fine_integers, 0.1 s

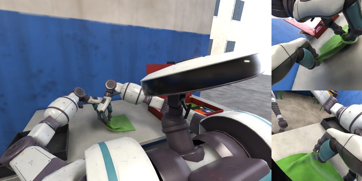R 750 78 900, -1 -13 -99, -50 86 -11, 2, tips 22 36 153, 30 60 154, 6 59 153. L 913 78 900, 28 -28 -92, 1 96 -29, 0, tips 22 -47 154, 30 -64 155, 6 -60 155. Base. Camera -69 235 1361, 87 -40 -28, -41 -91 2
74970,7782,90010,8020,-29866,1890,248,2152,3639,15344,3047,5951,15369,550,5903,15330,91264,7816,90008,-508,28321,-4250,0,2169,-4687,15359,3046,-6396,15533,616,-6040,15457,0,0,0

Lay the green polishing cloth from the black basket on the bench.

75172,9781,88714,8005,-29823,2155,0,2280,5196,14928,2942,5092,15002,597,5570,15176,91528,9908,88716,-598,28408,-4658,0,2310,-6427,14789,2898,-4919,15033,664,-5553,15207,-2,3,1
